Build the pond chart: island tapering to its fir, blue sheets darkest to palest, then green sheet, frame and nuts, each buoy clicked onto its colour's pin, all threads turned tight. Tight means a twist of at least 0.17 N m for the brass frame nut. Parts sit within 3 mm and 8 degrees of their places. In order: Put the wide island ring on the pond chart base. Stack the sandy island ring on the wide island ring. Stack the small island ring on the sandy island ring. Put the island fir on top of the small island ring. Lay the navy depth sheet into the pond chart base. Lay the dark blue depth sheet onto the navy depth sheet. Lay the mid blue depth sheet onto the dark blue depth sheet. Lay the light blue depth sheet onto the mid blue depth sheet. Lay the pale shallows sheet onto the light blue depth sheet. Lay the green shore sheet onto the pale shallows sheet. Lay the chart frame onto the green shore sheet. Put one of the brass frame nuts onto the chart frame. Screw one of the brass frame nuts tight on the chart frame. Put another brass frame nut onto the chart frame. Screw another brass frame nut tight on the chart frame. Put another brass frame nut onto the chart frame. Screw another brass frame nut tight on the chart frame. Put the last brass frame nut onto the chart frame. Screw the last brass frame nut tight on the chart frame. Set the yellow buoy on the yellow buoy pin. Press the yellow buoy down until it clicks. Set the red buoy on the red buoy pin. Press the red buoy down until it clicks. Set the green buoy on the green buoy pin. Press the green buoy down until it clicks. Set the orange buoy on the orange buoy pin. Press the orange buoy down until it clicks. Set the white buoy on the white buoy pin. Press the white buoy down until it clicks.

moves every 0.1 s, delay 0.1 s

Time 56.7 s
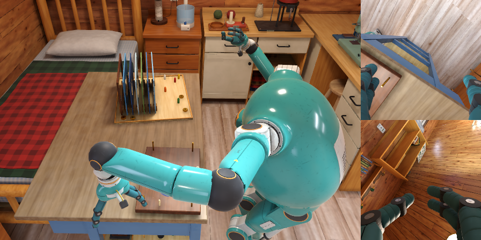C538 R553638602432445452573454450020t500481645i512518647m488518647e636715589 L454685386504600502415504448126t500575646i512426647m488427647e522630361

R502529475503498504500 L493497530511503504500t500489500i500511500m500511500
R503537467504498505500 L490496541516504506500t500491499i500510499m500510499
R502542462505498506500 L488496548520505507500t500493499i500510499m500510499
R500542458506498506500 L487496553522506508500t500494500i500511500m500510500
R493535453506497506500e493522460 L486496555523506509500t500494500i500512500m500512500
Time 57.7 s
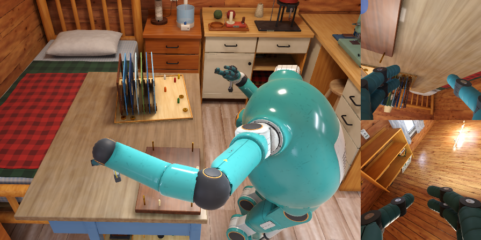C538 R544664557447441439583476450020t500481645i512518647m488518647e630736557 L441680438487573567405509471069t500548645i512462647m488462647e515632364

R464481458501499502500e467504504 L490500557520505507500t500491500i500512500m500512500
R468482463501500501500e468502505 L491501558519504507500t500489500i500512500m500512500
R476486472501500501500 L493501558517504506500t500488500i500512500m500512500
R484491483 L495501558515503506500t500488500i500511500m500511500
R492496492 L497502559514503505500t500488500i500506500m500506500e473517523
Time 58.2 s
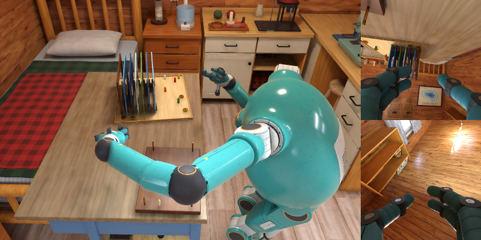C538 R528655537450440438585481451020t500481645i512518647m488518647e613738557 L436679469487544589402505483036t500532646i512480647m488480647e502638371

R497498498 L499503559513502504500t500488500i500504500m500505500e472518526
L501504559511502504500t500488500
L503505558509501503500t500495498i500506498m500506498
L505506558507501502500t500497500i500501500m500501500
L507507558506500502500t500495499i500504499m500504499
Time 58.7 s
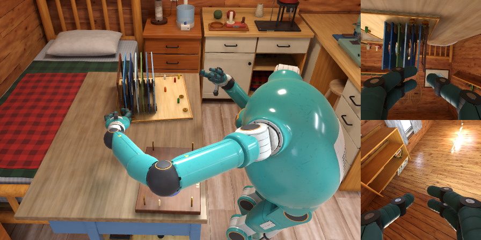C538 R527654536450440438585480451020t500481645i512518647m488518647e610738558 L436681502488525596401502488013t500517645i512487646m488488646e488649386

L508507558506500502500t500488496i500508497m500508497
L508507558506500501500t500499500i500499500m500499500
L506506552505500501500i500496501m500496501
L506506545504500501500m500494502
L505504534503500501500t500502501
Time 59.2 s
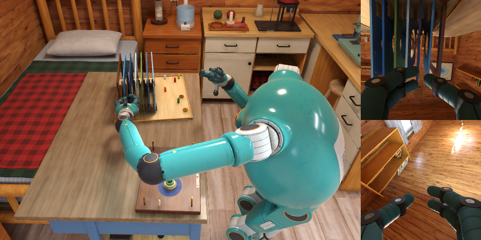C538 R526654536450440438585480451020t500481645i512518647m488518647e610738558 L440684532489515598401500489009t500514644i512488646m488488646e478663406

L503503521t500501501
L501501509501500500500
hold
L500500500
hold
